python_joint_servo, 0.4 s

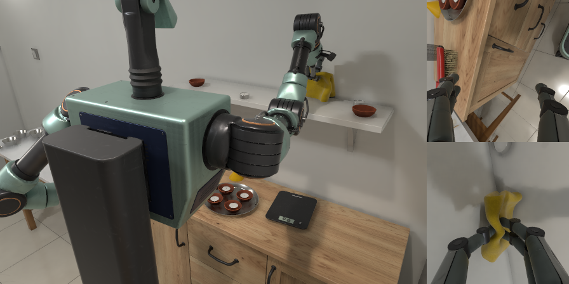R joints 76 -7 65 -9 -102 -166, 757 -191 563, 63 -6 -78, -75 21 -63, 2, tips 0 -10 145, 12 9 147, -12 8 146. L joints -48 32 126 5 -41 38, 311 321 62, 59 0 -81, -80 -18 -58, 126, tips 0 75 146, 12 -74 146, -12 -74 146. Torso joints 819. Base. Camera -427 -441 834, 78 46 -43, 50 -87 -2
right.servo_j([1.324, -0.126, 1.132, -0.166, -1.780, -2.889])
right.gripper.move(0.002)
right.move_thumb(0.000, -0.010, 0.145)
right.move_index(0.012, 0.009, 0.147)
right.move_middle(-0.012, 0.008, 0.146)
left.servo_j([-0.838, 0.554, 2.197, 0.089, -0.715, 0.661])
left.gripper.move(0.126)
left.move_thumb(0.000, 0.075, 0.146)
left.move_index(0.012, -0.074, 0.146)
left.move_middle(-0.012, -0.074, 0.146)
torso.move(0.819)
base.move(0.000, 0.000, 0.000)

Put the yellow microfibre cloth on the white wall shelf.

right.servo_j([1.178, -0.152, 1.398, -0.204, -1.867, -2.913])
right.gripper.move(0.000)
right.move_thumb(0.000, 0.010, 0.134)
right.move_index(0.012, -0.007, 0.139)
right.move_middle(-0.012, -0.006, 0.140)
left.servo_j([-0.838, 0.553, 2.197, 0.089, -0.715, 0.660])
left.move_thumb(0.000, 0.075, 0.145)
left.move_index(0.012, -0.074, 0.147)
left.move_middle(-0.012, -0.073, 0.147)
